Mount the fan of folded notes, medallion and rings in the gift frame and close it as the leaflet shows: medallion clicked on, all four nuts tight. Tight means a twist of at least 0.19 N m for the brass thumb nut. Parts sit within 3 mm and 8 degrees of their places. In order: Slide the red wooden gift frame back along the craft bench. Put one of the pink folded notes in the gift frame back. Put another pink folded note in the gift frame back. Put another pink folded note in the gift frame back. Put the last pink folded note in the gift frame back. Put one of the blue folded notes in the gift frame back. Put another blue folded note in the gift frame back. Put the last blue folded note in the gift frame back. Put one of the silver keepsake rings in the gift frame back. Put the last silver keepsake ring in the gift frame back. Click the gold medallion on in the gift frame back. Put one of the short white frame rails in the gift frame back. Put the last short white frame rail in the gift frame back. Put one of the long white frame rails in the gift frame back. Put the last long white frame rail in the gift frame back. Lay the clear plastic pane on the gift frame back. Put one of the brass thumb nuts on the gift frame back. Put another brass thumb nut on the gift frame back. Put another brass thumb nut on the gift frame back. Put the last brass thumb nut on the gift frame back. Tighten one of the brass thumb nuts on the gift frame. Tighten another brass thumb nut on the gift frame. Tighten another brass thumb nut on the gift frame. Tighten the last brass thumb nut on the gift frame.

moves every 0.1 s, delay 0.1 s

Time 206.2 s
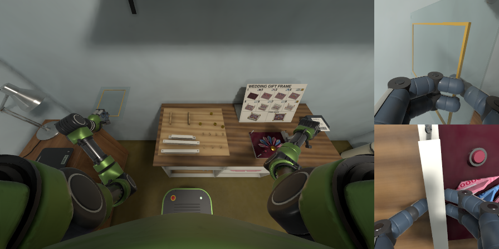C559 R683703336497600501400497500020t500481645i512518646m488518647e602636277 L381649361499538593500593462000t500524645i512519616m488519616e430654256 E500557

Rt500497500i500503500m500503500
Rt500498500
Ri500502500m500502500
Rt500499500i500502500m500502500
R499499499t500498501
R499497499
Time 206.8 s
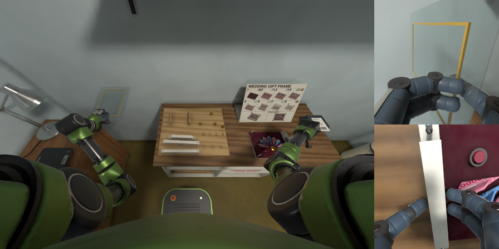C559 R683703336497600501400497500028t500477645i512522646m488522647e602636277 L381649361499538593500593462000t500524645i512519616m488519616e430654257 E500557

R499487499
R497476498
R486472498500499500500
R471476498500496500500
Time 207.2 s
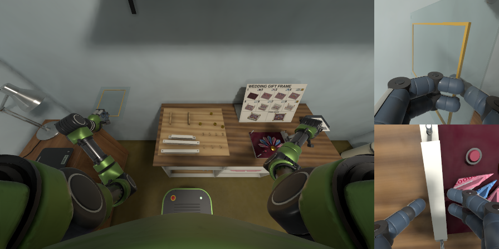C559 R682697336497600501400497500029t500476646i512522646m488523647e601638276 L381649361499538593500593462000t500524645i512519616m488519616e430654256 E500557

R449485499500493500500
R431492500500490500500
R419498500500488500500
R414500500500486500500
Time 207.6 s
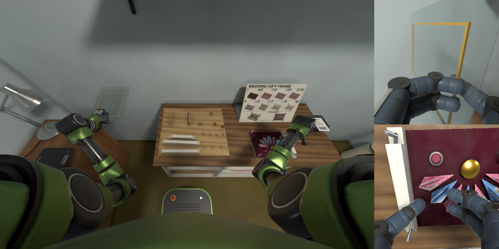C559 R661693337498600501401498490029t500476646i512523646m488523647e587647269 L381649361499538593500593462000t500524645i512519616m488519616e430654257 E500557

R413501500499485501500
R413501500499483501500
R413501500500482501500
R413501500500481500500
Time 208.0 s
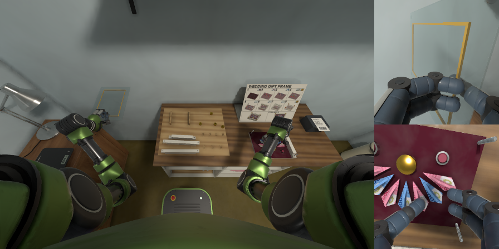C558 R631693337498600500404498471029t500476646i512523646m488523647e571654258 L381649361499538593500593462000t500524645i512519616m488519616e431654257 E500557

R413501500500480500500
R412501500500480500500
R413502500500479501500
R413502500500478501500
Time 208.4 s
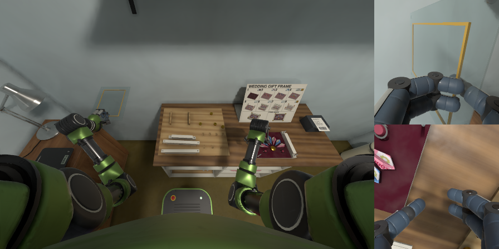C558 R601693338499600499414499449029t500476646i512523646m488523647e561657247 L381649361499538593500593462000t500524645i512519616m488519616e431654257 E500557

R413502500500478501500
R413501501500478501500
R413501501500478501500
R413501500500478501500
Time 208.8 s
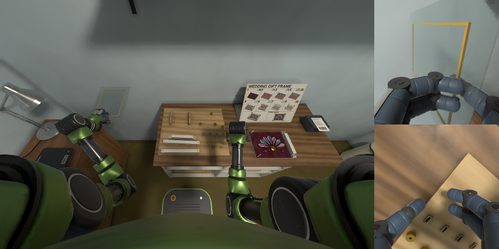C558 R571693338500600499430499428029t500476646i512523646m488523647e558657240 L381649361499538593500593462000t500524645i512519616m488519616e431654257 E500557

R412501500501478501500
R412502500501478501500
R412502501500478501500
R412501501500479501500
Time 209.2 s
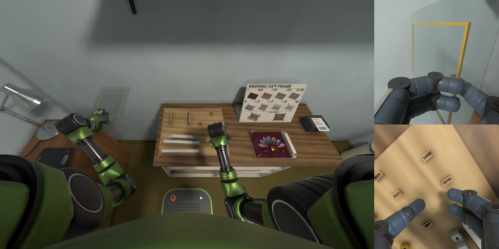C558 R541693338500600499452500413029t500476646i512523646m488523647e557657241 L381649361499538593500593462000t500524645i512519616m488519616e431654257 E500557

R412501501500480501500
R412501500500481501500
R412501500500482501500
R412501501500483501500
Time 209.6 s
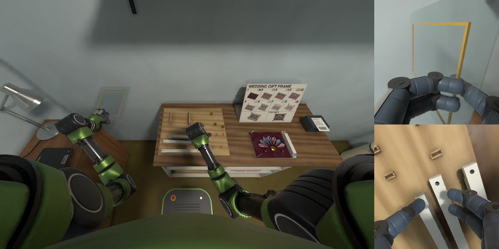C558 R511693339501600499473500404029t500476646i512523646m488523647e551657249 L381649361499538593500593462000t500524645i512519616m488519616e431654257 E500557

R413501501501484501500
R413500501501486501500
R416500500500488501500
R422501500500490501500
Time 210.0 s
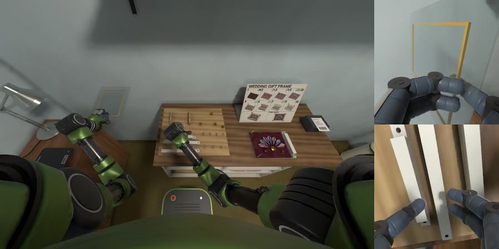C558 R481693339501600500490500401029t500476646i512523646m488523647e538653258 L381649361499538593500593462000t500524645i512519616m488519616e431654257 E500557

R440505499
R460508499
R480508499
R492504499500499501500
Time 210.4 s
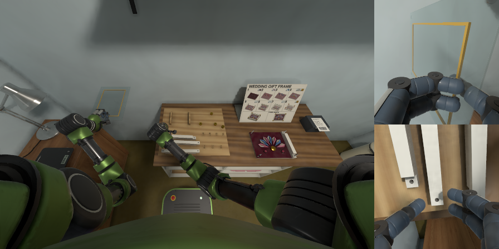C558 R465695339501600500495500400029t500476646i512523646m488523647e529649263 L381649361499538593500593462000t500524645i512519616m488519616e432654257 E500557

hold
hold
R501501499
hold
hold
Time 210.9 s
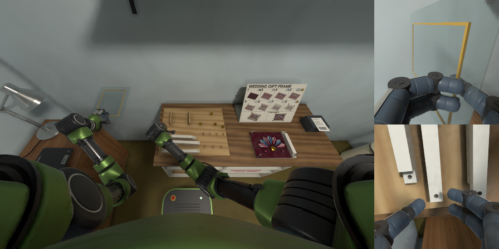C558 R464695340500600500496500400029t500476646i512523646m488523647e528649264 L381649361499538593500593462000t500524645i512519616m488519616e431654257 E500557

hold
R501501499
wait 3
R502511499501501500500
R503521499
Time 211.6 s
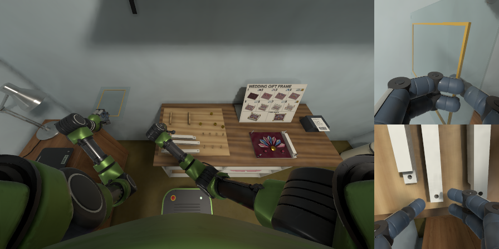C558 R464696340500600500496500400029t500476646i512523646m488523647e528649264 L381649361499538593500593462000t500524645i512519616m488519616e431654257 E500557

R503525498
R502520499
R502512499
hold
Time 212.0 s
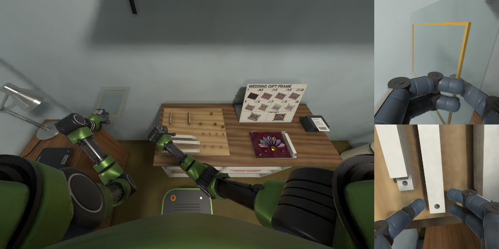C558 R464704340500600500495500400029t500476646i512523646m488523647e529649263 L381649361499538593500593462000t500524645i512519616m488519616e431654257 E500557

hold
R501501498
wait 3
Rt500506500i500495500m500495500
hold
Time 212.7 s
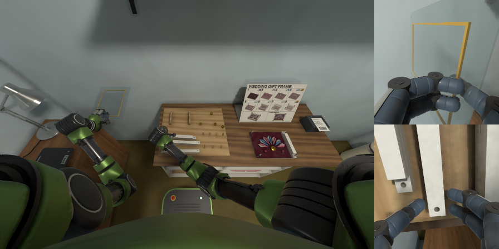C558 R464704340500600500495500400027t500477646i512522647m488522647e529649263 L381649361499538593500593462000t500524645i512519616m488519616e431654257 E500557

Rt500506500i500495500m500495500
Rt500506500i500495500m500495500
Rt500501500i500499500m500498500
Rt500506497i500496498m500496498
Rt500512495i500492497m500492497
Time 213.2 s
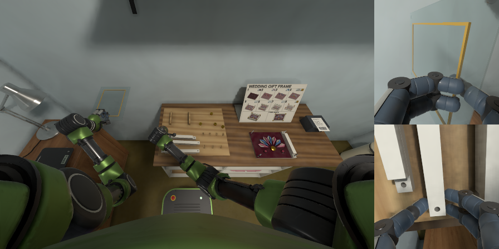C558 R464704340500600500495500400019t500482646i512518647m488518647e529649263 L381649361499538593500593462000t500524645i512519616m488519616e431654257 E500557

R501500499t500516493i500488496m500488496
hold
Ri500488496m500488496
R501500495
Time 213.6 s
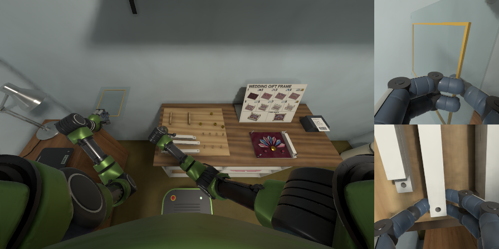C558 R464704340500600500495500400017t500484645i512518646m488518647e529649263 L381649361499538593500593462000t500524645i512519616m488519616e431654257 E500557

R500499487
R500500484
hold
R501500494
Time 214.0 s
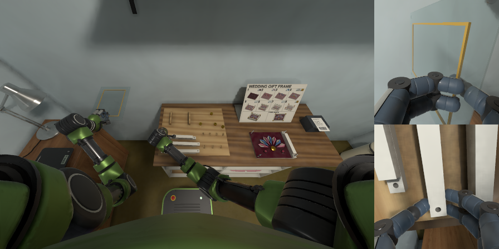C558 R464704336500600500495500400016t500484645i512517646m488518647e530650261 L381649361499538593500593462000t500524645i512519616m488519616e431654257 E500557

hold
hold
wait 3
R501499499
hold
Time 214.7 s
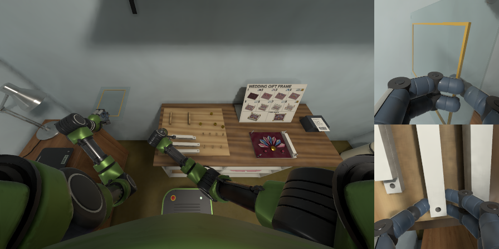C558 R464704336500600500495500400016t500484645i512517646m488518647e530650261 L381649361499538593500593462000t500524645i512519616m488519616e431654257 E500557

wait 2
Rt500510497i500491497m500490497
Rt500503499i500497499m500497499
Rt500499500i500501500m500501500
Rt500498500i500502500m500502500
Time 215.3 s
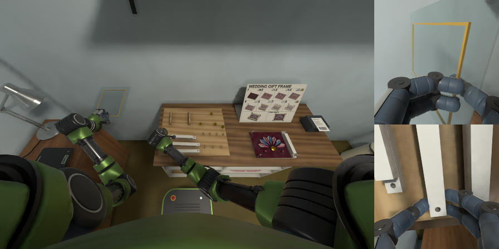C558 R464704336500600500495500400019t500482645i512518647m488518647e530650261 L381649361499538593500593462000t500524645i512519616m488519616e431654257 E500557

Rt500497500i500503500m500503500
Rt500497500i500504500m500504500
Rt500497500
Rt500497500
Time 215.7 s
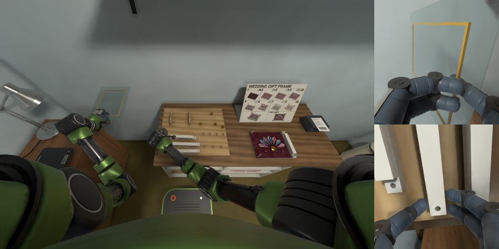C558 R464704336500600500495500400027t500478645i512522647m488523647e530650261 L381649361499538593500593462000t500524645i512519616m488519616e431654257 E500557

hold
Rt500498500
hold
R501500498
R501497498
R501489498
R502480499
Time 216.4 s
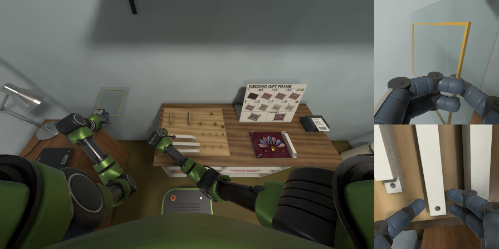C558 R464703336500600500495500400030t500476645i512523647m488523647e530650261 L381649361499538593500593462000t500524645i512519616m488519616e431654257 E500557

R509475503
R520476508
R538484515500499500500
R553492521
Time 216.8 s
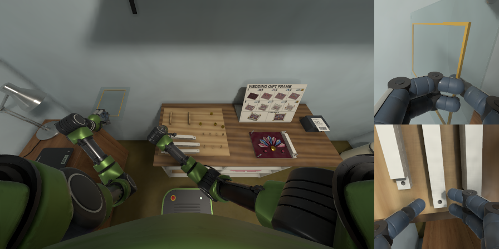C558 R468695338500600501495501400030t500476645i512523647m488523647e533651261 L381649361499538593500593462000t500524645i512519616m488519616e431654257 E500557

R562497525500499500500
R560500525
R548503519
R533506512
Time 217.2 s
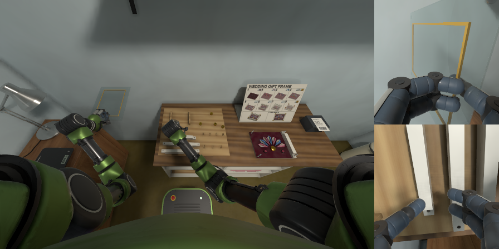C558 R488694346500600500496500400030t500476645i512523647m488523647e541653260 L381649361499538593500593462000t500524645i512519616m488519616e431654257 E500557

R517505506
hold
R502502499
hold
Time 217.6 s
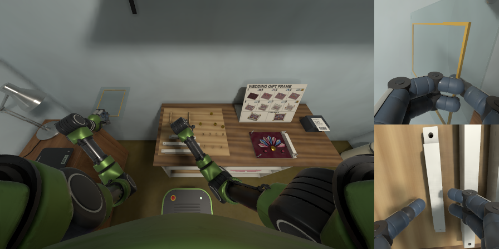C558 R494695349500600500496500400030t500476645i512523647m488523647e543654259 L381649361499538593500593462000t500524645i512519616m488519616e431654257 E500557

hold
R501512499
R501523499
R501527499
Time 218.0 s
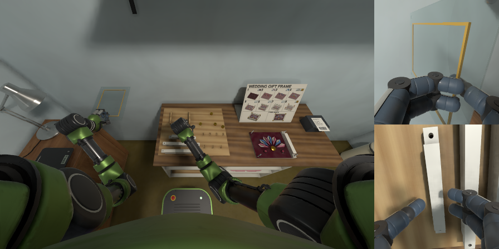C558 R494697349500600500496500400030t500476645i512523647m488523647e543654259 L381649361499538593500593462000t500524645i512519616m488519616e431654257 E500557

R501522499
R501513499
R501506498
hold
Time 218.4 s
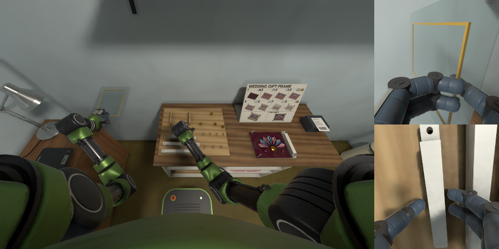C558 R494704349500600500496500400030t500476645i512523647m488523647e543654259 L381649361499538593500593462000t500524645i512519616m488519616e431654257 E500557

hold
hold
Rt500504500i500495500m500495500
Rt500505500m500494500
Rt500505500i500495500m500494500
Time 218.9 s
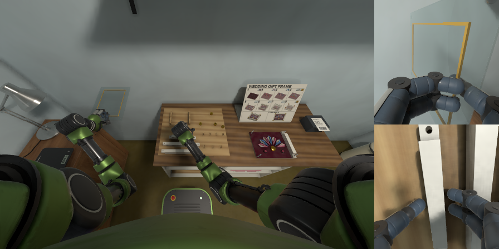C558 R494705349500600500496500400026t500478645i512521647m488521647e543654259 L381649361499538593500593462000t500524645i512519616m488519616e431654257 E500557

Rt500505500i500495500m500494500
Rt500501500i500495500m500495500
Rt500505498i500496498m500496498
Rt500511495i500492496m500492496
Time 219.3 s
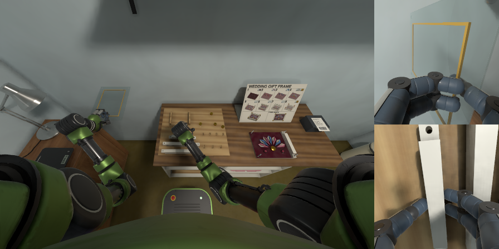C558 R494704349500600500496500400019t500480646i512516647m488516647e543654259 L381649361499538593500593462000t500524645i512519616m488519616e431654257 E500557

Rt500516493i500490495m500489495
Ri500490496
Rt500513495i500489496
R501498499
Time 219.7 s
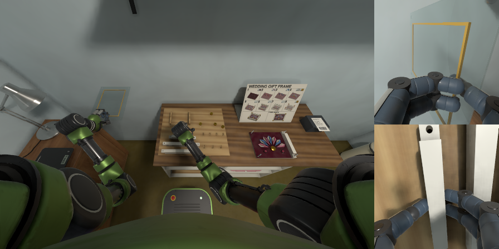C558 R494705349500600500496500400017t500483644i512517646m488516646e543654258 L381649361499538593500593462000t500524645i512519616m488519616e431654257 E500557

R501488499
R502475499
R505464499
R512459498500501500500
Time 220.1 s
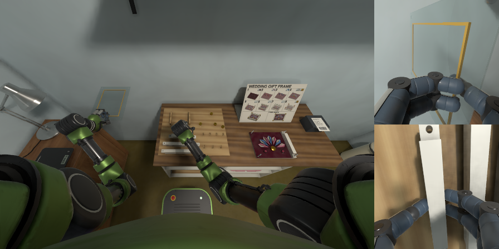C559 R494698349500600501496501400017t500483644i512517646m488516646e543654259 L381649361499538593500593462000t500524645i512519616m488519616e431654257 E500557

R530465495500506500500
R551475493500512500500
R568487492499518500500
R578495491499523500500
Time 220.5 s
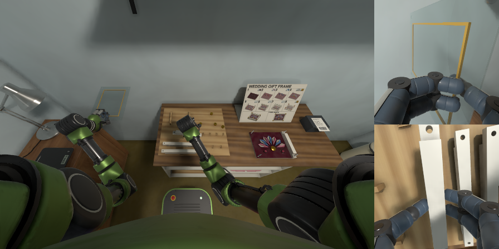C558 R509687348500600501484501401017t500483644i512517646m488516646e548655255 L381649361499538593500593462000t500524645i512519616m488519616e431654257 E500557

R582500490499527499500
R583501490499530499500
R583501490499532499500
R583501490499534500500
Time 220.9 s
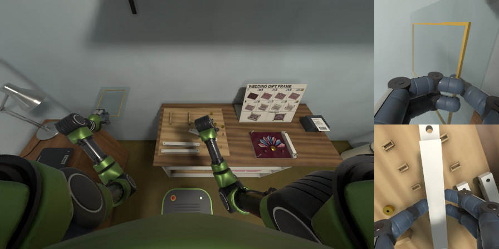C558 R537687345499600499452499412017t500483644i512517646m488516646e554657249 L381649361499538593500593462000t500524645i512519616m488519616e431654257 E500557

R583501490499535500500
R583501490499536500500
R583501490499536499500
R584501490499536499500
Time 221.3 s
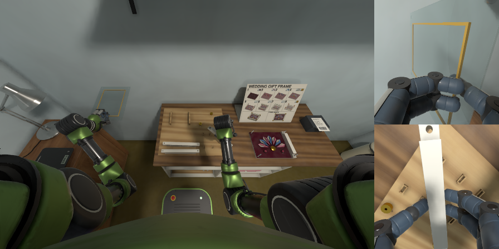C558 R565687342498600499420497440017t500483644i512517646m488516646e557657248 L381649361499538593500593462000t500524645i512519616m488519616e431654257 E500557

R584501490500534499500
R584501490500533499500
R583501490500530499500
R583501490499527499500
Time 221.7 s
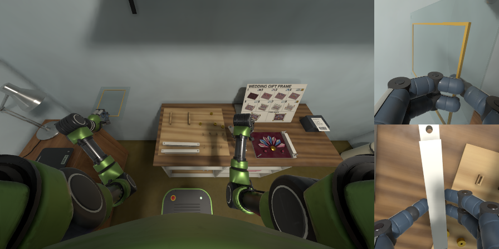C558 R594687339497600499403497475017t500483644i512517646m488516646e561656252 L381649361499538593500593462000t500524645i512519616m488519616e431654257 E500557

R580501491499522500500
R573501492500517500500
R556505493500511499500
R538509495
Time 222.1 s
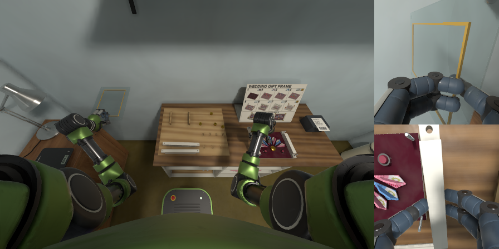C559 R619688337496600500400496498017t500483644i512517646m488516646e568655259 L381649361499538593500593462000t500524645i512519616m488519616e430654256 E500557

R520509497m500488495
R508505498
hold
hold
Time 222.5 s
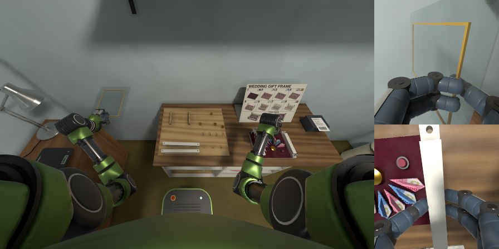C558 R624690336497600499400497499017t500483644i512517646m488516646e569654260 L381649361499538593500593462000t500524645i512519616m488519616e431654257 E500557

hold
hold
hold
R499501499
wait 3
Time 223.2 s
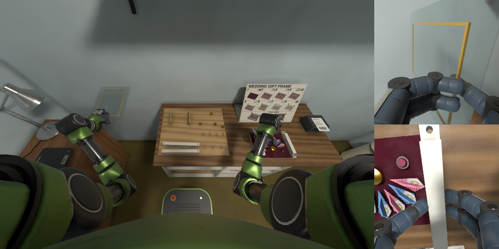C558 R624690336498600499400498499017t500483644i512517646m488516646e569654259 L381649361499538593500593462000t500524645i512519616m488519616e431654257 E500557

R500508498
R499515498
R498520498500500501500
R497521499
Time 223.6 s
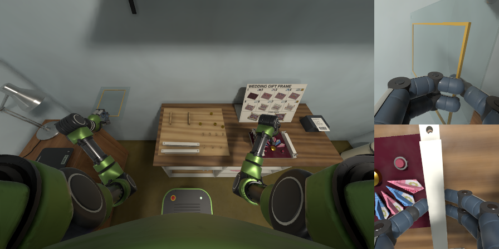C558 R623694336497600499400497499017t500483644i512517646m488516646e569654259 L381649361499538593500593462000t500524645i512519616m488519616e431654257 E500557

R498522499
R499521499
R499518498
R499514498
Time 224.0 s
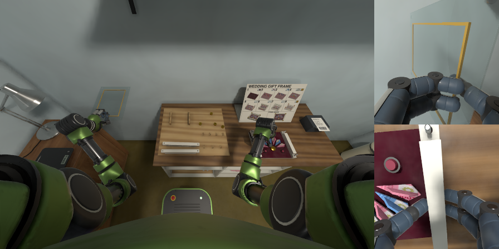C558 R623701336497600499400497499017t500483644i512516646m488516646e568655258 L381649361499538593500593462000t500524645i512519616m488519616e430654257 E500557

R499509498
hold
hold
hold
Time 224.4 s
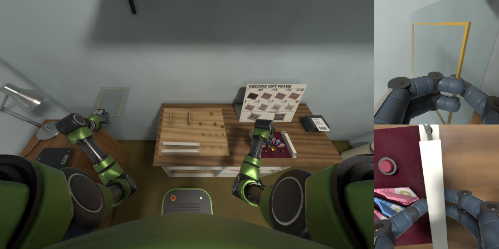C558 R623703336497600499400497499017t500482644i512516646m488516646e568655257 L381649361499538593500593462000t500524645i512519616m488519616e431654257 E500557

Rt500510497i500492497m500491497
Rt500503499i500497499m500497499
Rt500499500i500501500m500501500
Rt500498500i500502500m500502500
Rt500497500i500504500m500503500
Rt500497500i500504500m500504500
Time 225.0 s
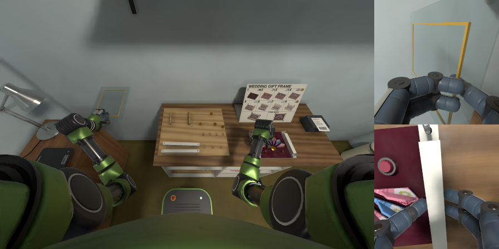C558 R623703336497600499400497499021t500479645i512518646m488518646e568655257 L381649361499538593500593462000t500524645i512519616m488519616e431654257 E500557

hold
Ri500503500m500504500
Rt500499500
R500500499t500498500i500502500
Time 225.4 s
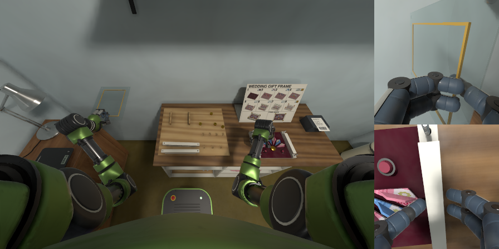C558 R623703336497600499400497499028t500477645i512522646m488522646e568655257 L381649361499538593500593462000t500524645i512519616m488519616e431654257 E500557

R500497499
R500488499m500501500
R497478499500499500500
R485475498500497500500
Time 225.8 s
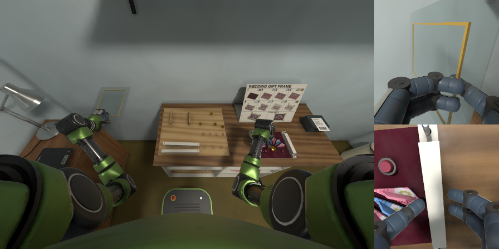C558 R623701336497600499400497499031t500475645i512523646m488523646e568655258 L381649361499538593500593462000t500524645i512519616m488519616e431654257 E500557

R469479496500493500500
R447487493500487500500
R430494491500480500500
R418499490500474500500
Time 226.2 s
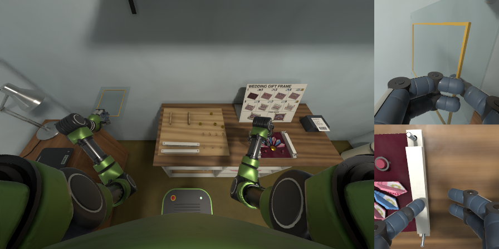C559 R610694335497600499401497489031t500475645i512523646m488524646e562656251 L381649361499538593500593462000t500524645i512519616m488519616e430654256 E500557

R414501489500470500500
R413501489501467500500
R413501489501465500500
R413501489501463501500
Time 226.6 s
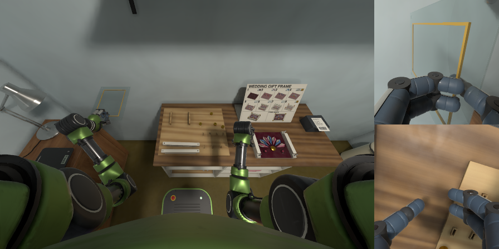C558 R581694332499600499411499454031t500475645i512523646m488524646e558657237 L381649361499538593500593462000t500524645i512519616m488519616e431654257 E500557

R413502490500462501500
R413502489500461501500
R413501490501462501500
R412501490501463501500
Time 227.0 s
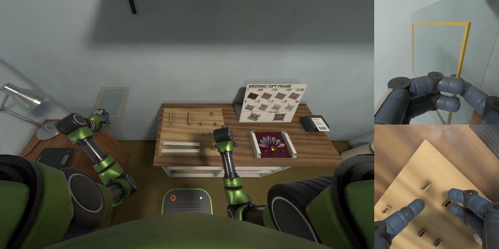C558 R551694329501600499440499420031t500475645i512523646m488524646e560657231 L381649361499538593500593462000t500524645i512519616m488519616e431654257 E500557

R412501490501464502500
R412501489500467502500
R412501489500470502500
R415501490500475501500
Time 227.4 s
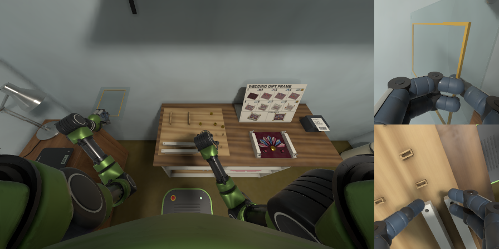C558 R521694325501600500478500402031t500475645i512523646m488524646e560657235 L381649361499538593500593462000t500524645i512519616m488519616e431654257 E500557

R421502491500480501500
R439506493500487501500
R459509495
R479509496
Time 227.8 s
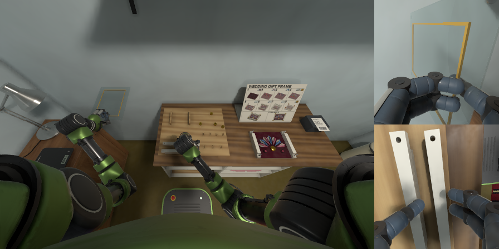C558 R496695323501600500500500400031t500475645i512523646m488524646e554657242 L381649361499538593500593462000t500524645i512519616m488519616e431654257 E500557

R491505498
hold
R500501499500500501500
hold
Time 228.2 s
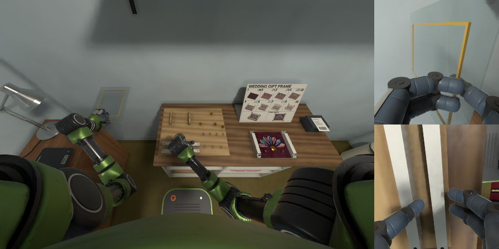C558 R492696322500600500501500400031t500475645i512523646m488524646e553657243 L381649361499538593500593462000t500524645i512519616m488519616e431654257 E500557

R501502498
R499511498
R498520497
R498523498
